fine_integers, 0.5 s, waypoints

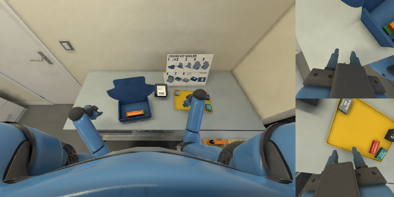R 487 -322 104, 26 -6 -96, 44 -88 17, 48. L 407 370 130, 46 0 -89, -57 -77 -30, 38. Base. Head 0 58. Camera 99 0 808, 53 0 -85, 0 -100 0
48670,-32202,10439,29157,7116,3715,4774,40726,36997,12986,-27252,9886,-6700,3840,0,0,0,1,10127

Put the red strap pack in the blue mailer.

51955,-48087,6992,31018,1139,2718,4774,40740,36978,12990,-27249,9884,-6690,3840,5,-19,-1,7,10126
